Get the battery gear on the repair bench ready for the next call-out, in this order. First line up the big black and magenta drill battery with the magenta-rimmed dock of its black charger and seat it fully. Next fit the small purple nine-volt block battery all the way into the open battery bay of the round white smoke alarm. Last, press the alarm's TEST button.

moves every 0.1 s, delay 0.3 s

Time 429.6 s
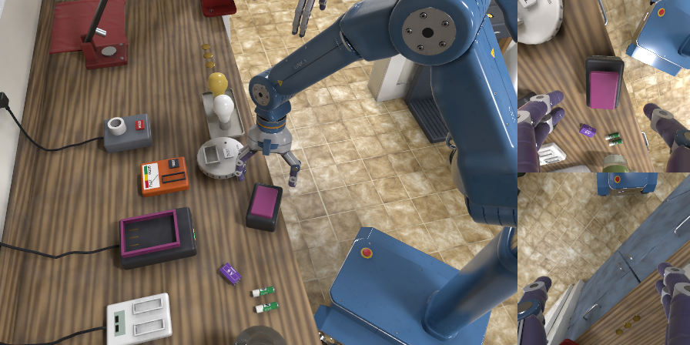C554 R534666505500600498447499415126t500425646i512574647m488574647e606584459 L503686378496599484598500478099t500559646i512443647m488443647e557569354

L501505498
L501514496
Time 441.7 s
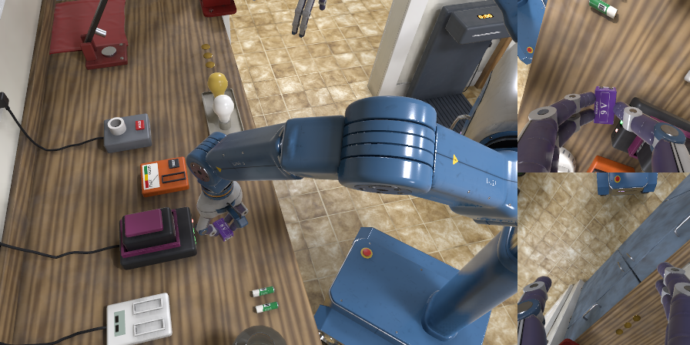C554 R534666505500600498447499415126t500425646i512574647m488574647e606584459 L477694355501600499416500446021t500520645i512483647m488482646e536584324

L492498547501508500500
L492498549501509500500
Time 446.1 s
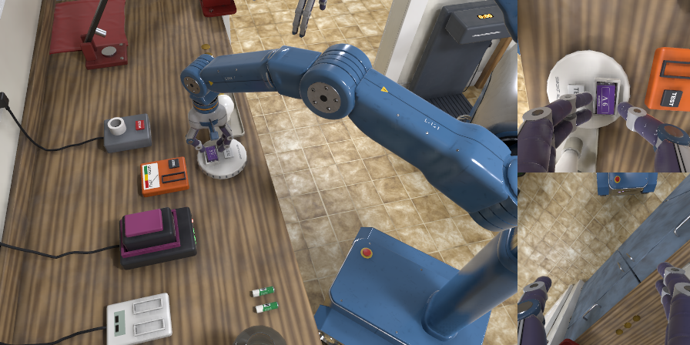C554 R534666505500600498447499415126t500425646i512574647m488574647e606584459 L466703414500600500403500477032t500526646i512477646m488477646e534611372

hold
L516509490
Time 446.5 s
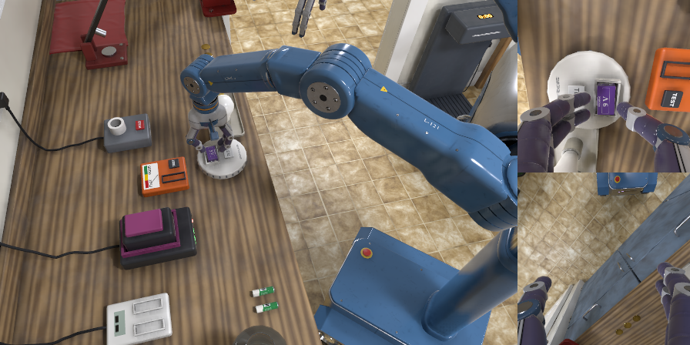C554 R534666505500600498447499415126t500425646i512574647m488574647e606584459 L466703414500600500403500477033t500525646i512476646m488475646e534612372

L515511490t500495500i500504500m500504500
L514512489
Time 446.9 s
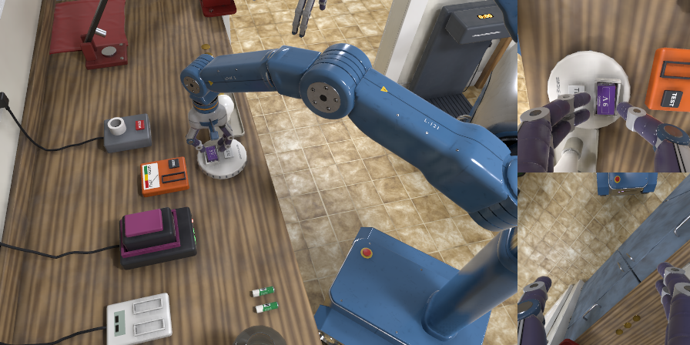C554 R534666505500600498447499415126t500425646i512574647m488574647e606584459 L466703414500600500403500477033t500525646i512476646m488475646e534612372

L516513489t500495500i500504500m500504500
Lt500495500i500504500m500504500
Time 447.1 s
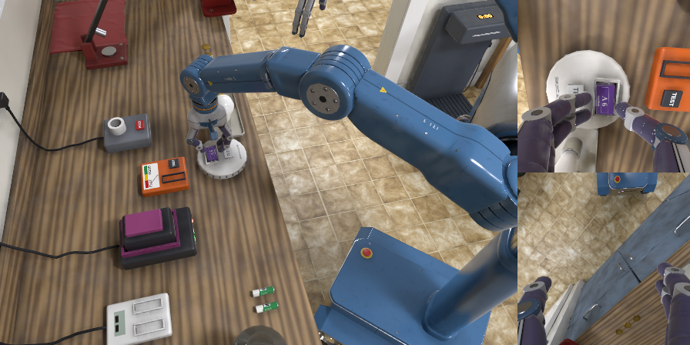C554 R534666505500600498447499415126t500425646i512574647m488574647e606584459 L466703414500600500403500477026t500521646i512479646m488478646e534613372

L518512489498500496500t500495500i500504500m500504500
L518513489t500495500i500504500m500504500
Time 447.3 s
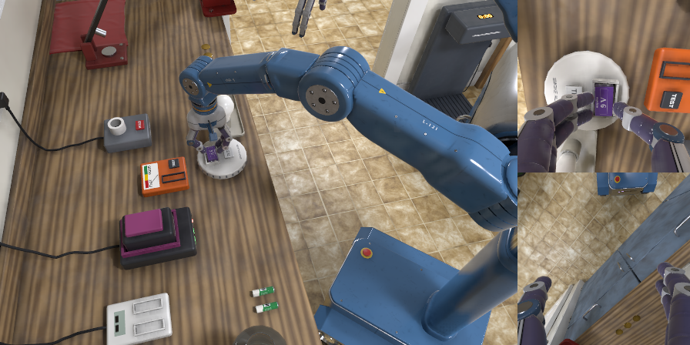C554 R534666505500600498447499415126t500425646i512574647m488574647e606584459 L465704414500600499403500477021t500519646i512481646m488480646e534614372

L518514489t500495500i500504500m500504500
L518514489t500495500i500504500m500504500
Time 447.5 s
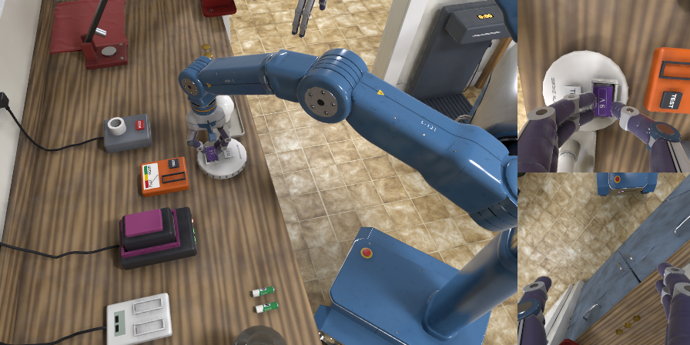C554 R534666505500600498447499415126t500425646i512574647m488574647e606584459 L465704414500600499403500477016t500516646i512483646m488483646e534614372

L518516489t500495500i500504500m500505500
L518518488t500495500i500505500m500505500
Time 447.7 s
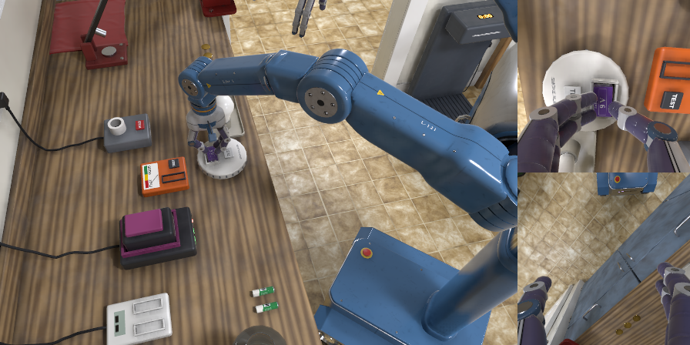C554 R534666505500600498447499415126t500425646i512574647m488574647e606584459 L465705414501600499403500476011t500513646i512485646m488485646e533615372

L519516488t500496500i500505500m500505500
L520516488i500505500m500505500
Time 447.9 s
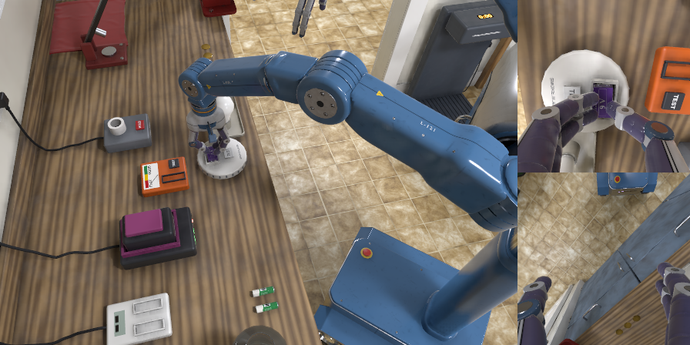C554 R534666505500600498447499415126t500425646i512574647m488574647e606584459 L465705414501600500403500477006t500510646i512487646m488487646e533615372

Li500505500m500505500
Lt500497499i500502499m500502499
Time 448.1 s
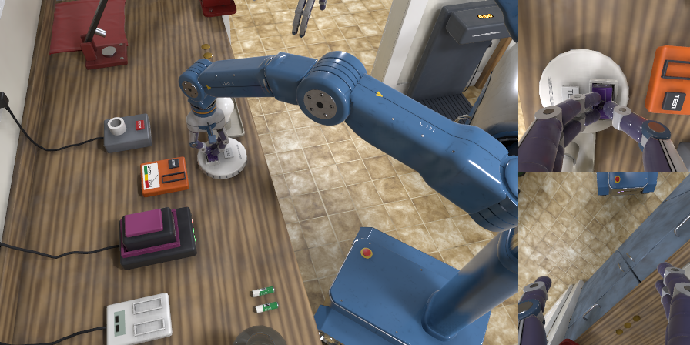C554 R535666504500600498447499415126t500425646i512574647m488574647e606584459 L465706414500600500403500476000t500507645i512490646m488490646e533615372

L520515488t500488494i500508496m500508496
L520508488t500480489i500514493m500514493
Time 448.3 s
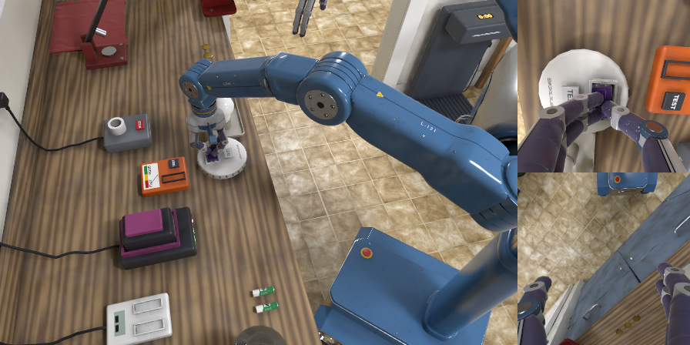C554 R535666504500600498447499415126t500425646i512574647m488574647e606584459 L465706414500600500403500476000t500506645i512493646m488493646e533615372

L522499490t500479487i500516492m500516492
L529495496498500497500t500482489
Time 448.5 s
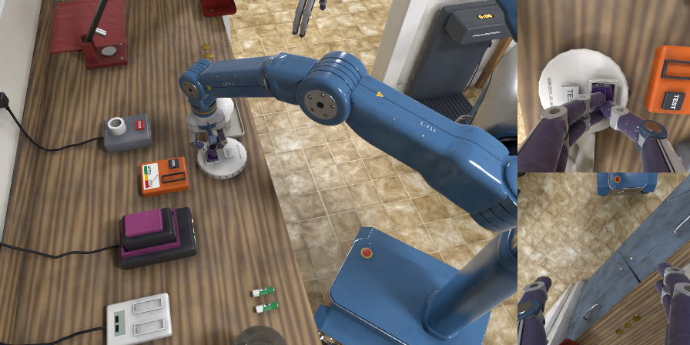C554 R535666504500600498447499415126t500425646i512574647m488574647e606584459 L465706414500600500403500477000t500505645i512494646m488494646e533615372

L537499500499500498500m500514493
L536506500499500499500
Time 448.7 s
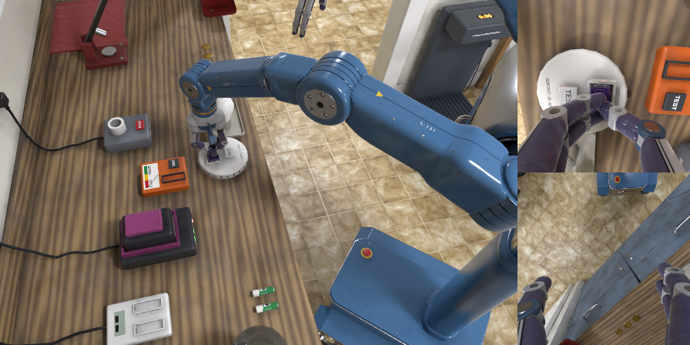C554 R534666505500600498447499415126t500425646i512574647m488574647e606584459 L465705414500600500403500477000t500501643i512496645m488496645e534613372

L529513499499500499500
L519519497
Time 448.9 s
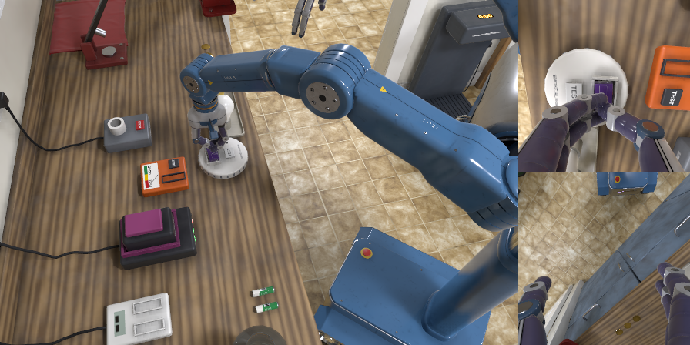C554 R534666505500600498447499415126t500425646i512574647m488574647e606584459 L469702415500600500403500476000t500500643i512497645m488496645e537607373

L510520497
L506517497
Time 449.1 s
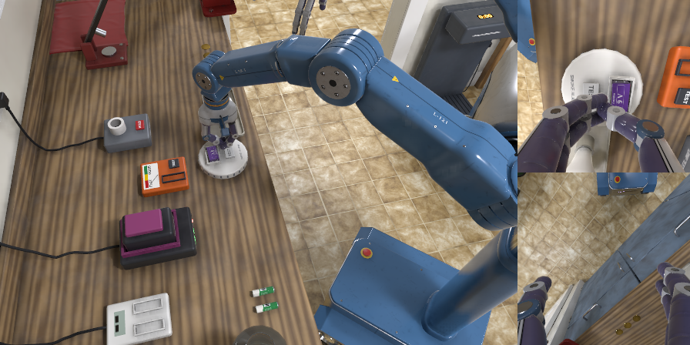C554 R535666505500600498447499415126t500425646i512574647m488574647e606584459 L475703416499600500403499476000t500500643i512497645m488496645e539604374

L505511497
hold
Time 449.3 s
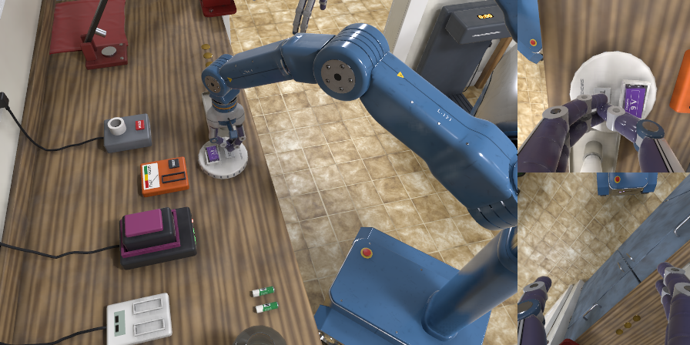C554 R535666505500600498447499415126t500425646i512574647m488574647e606584459 L477707416500600499403500476000t500500643i512497645m488496645e539606375

L506506496
hold
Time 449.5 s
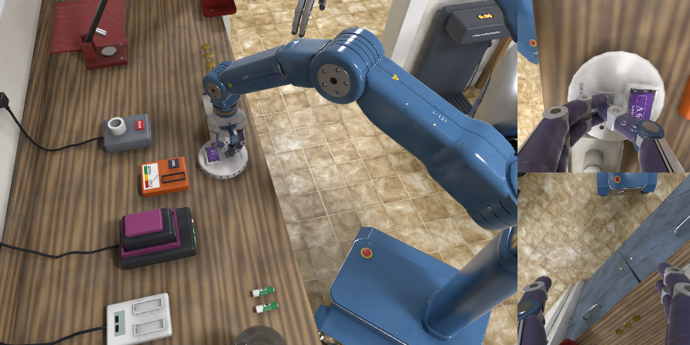C554 R534666505500600498447499415126t500425646i512574647m488574647e606584459 L477710417500600500403500476000t500500643i512497645m488497645e539607375

hold
R501500499 L505496496t500488492i500509495m500509495
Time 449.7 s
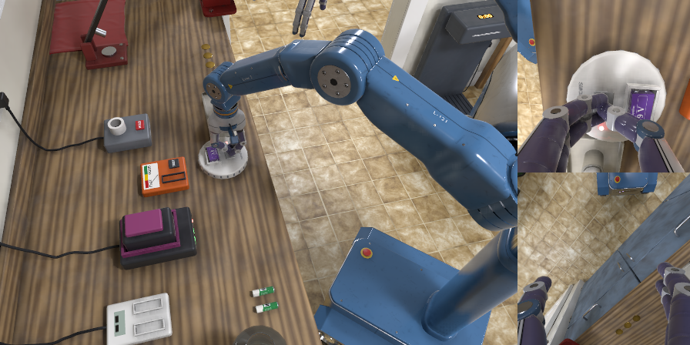C554 R535666504500600499447499415126t500425646i512574647m488574647e606584459 L477710417500600500403499476000t500500643i512497645m488497645e538607375

L505485497t500510500i500490501m500490501
L504469498t500533503i500474503m500474503
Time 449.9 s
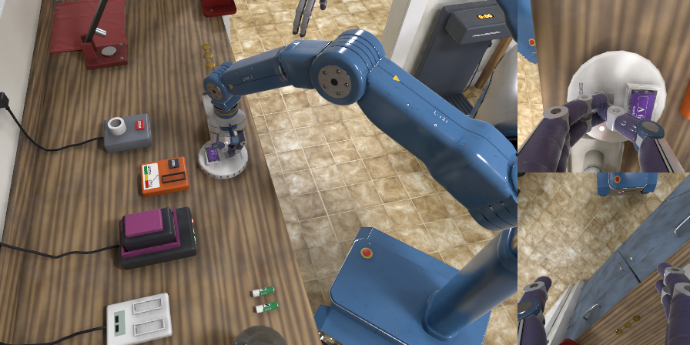C554 R535666504500600498447499415126t500425646i512574647m488574647e606584459 L477710417500600500403500476000t500500643i512497645m488497645e539607375

L506458497t500539503i500467502m500467502
L507452496m500474502
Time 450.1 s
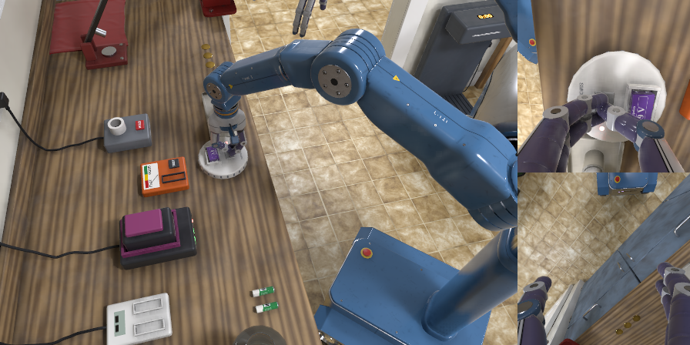C554 R534666505500600498447499415126t500425646i512574647m488574647e606584459 L477708417500600500403500476000t500500643i512496645m488496645e539605375

L507457494500500499500t500519500i500479500m500480500
L506468495
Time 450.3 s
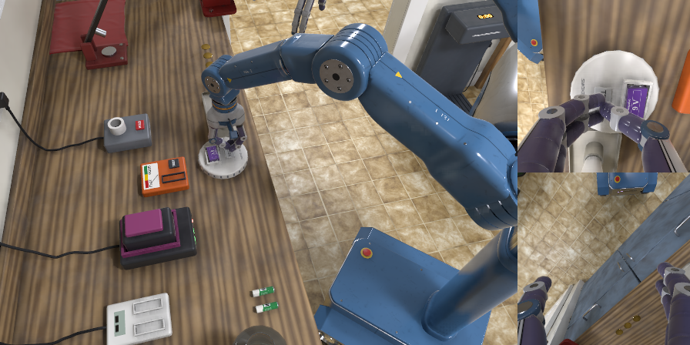C554 R534666505500600498447499415126t500425646i512574647m488574647e606584459 L476700417500600500403500476017t500517645i512483646m488483646e541600374

L505481496m500493499
L505492497
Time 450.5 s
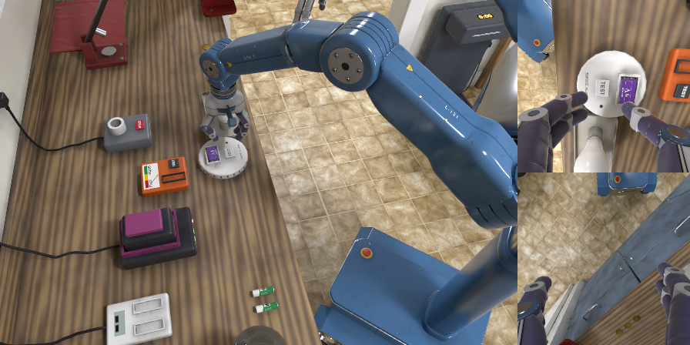C554 R535666505500600498447499415126t500425646i512574647m488574647e606584459 L477689417499600500403499476054t500537646i512466647m488466647e543594372

L505499497
hold
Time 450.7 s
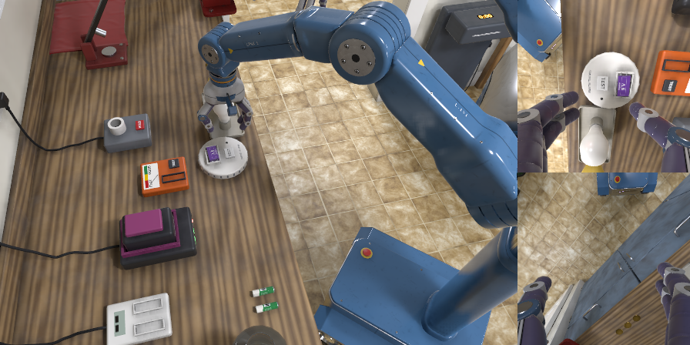C554 R535666505500600498447499415126t500425646i512574647m488574647e606584459 L477683417499600501403500476067t500543646i512458647m488459647e545592371

hold
hold
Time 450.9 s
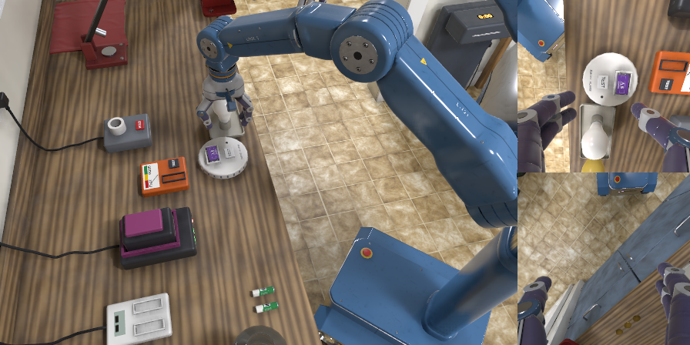C554 R534666505500600498447499415126t500425646i512574647m488574647e606584459 L477682416500600500403500476069t500543646i512457647m488458647e545592371

hold
hold
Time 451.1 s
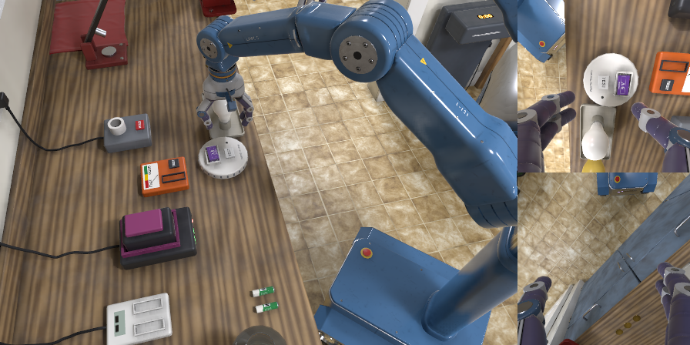C554 R534666505500600498447499415126t500425646i512574647m488574647e606584459 L477682416500600500403500476069t500543646i512457647m488457646e545592371

L504500498
hold
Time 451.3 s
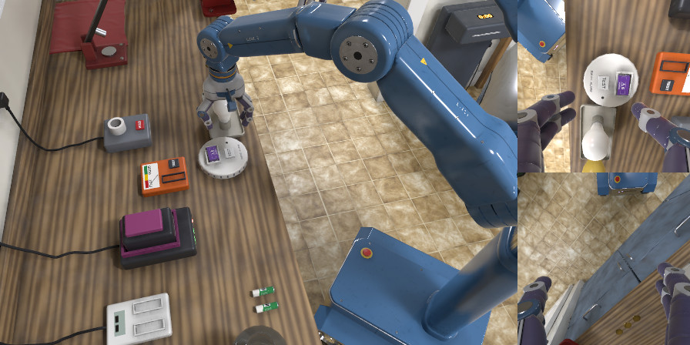C554 R534666505500600498447499415126t500425646i512574647m488574647e606584459 L477682416500600500403500476069t500543646i512457647m488457646e545592371

hold
hold
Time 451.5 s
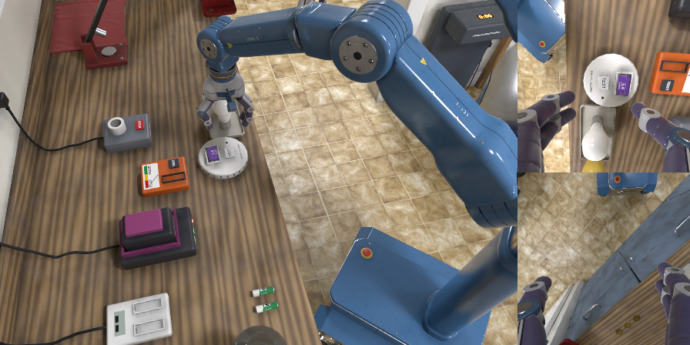C554 R534666505500600498447499415126t500425646i512574647m488574647e606584459 L477682416500600500403500476069t500543646i512457647m488457646e545592371

hold
hold
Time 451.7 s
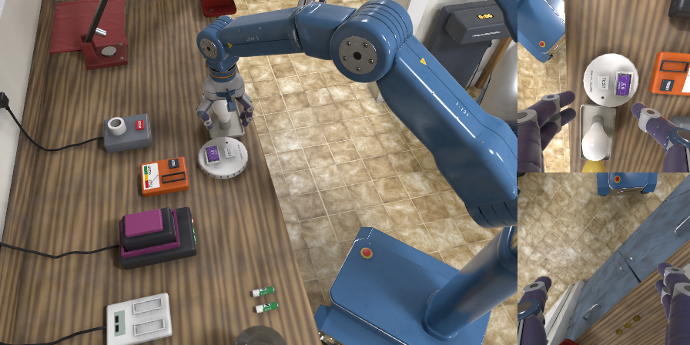C554 R534666505500600498447499415126t500425646i512574647m488574647e606584459 L477682416500600500403500476069t500543646i512457647m488457646e545592371

hold
hold
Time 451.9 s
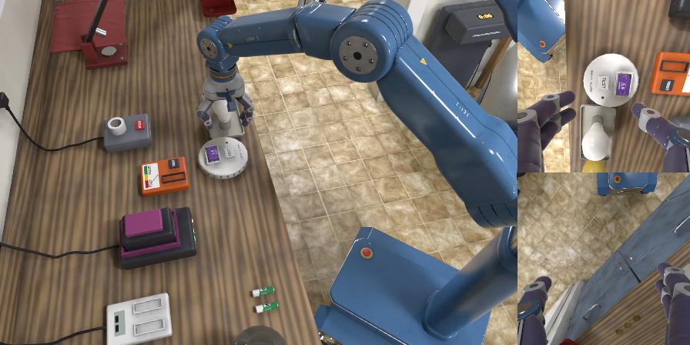C554 R534666505500600498447499415126t500425646i512574647m488574647e606584459 L477682416500600500403500476069t500543646i512457647m488457646e545592371

hold
hold
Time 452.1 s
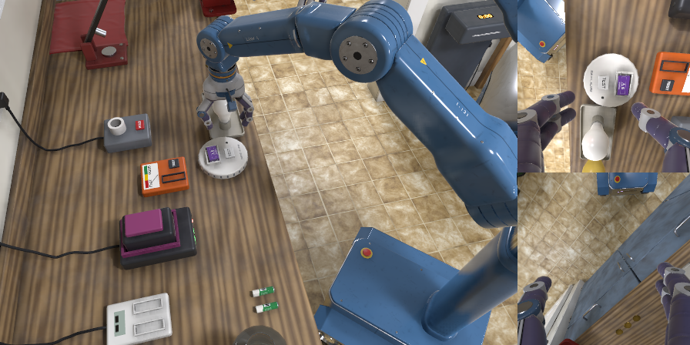C554 R534666505500600498447499415126t500425646i512574647m488574647e606584459 L477682416500600500403500476069t500543646i512457647m488457646e545592371

hold
hold
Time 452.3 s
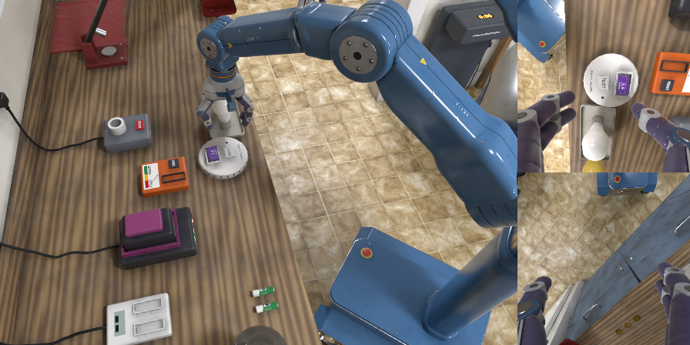C554 R534666505500600498447499415126t500425646i512574647m488574647e606584459 L477682416500600500403500476069t500543646i512457647m488457646e545592371

done
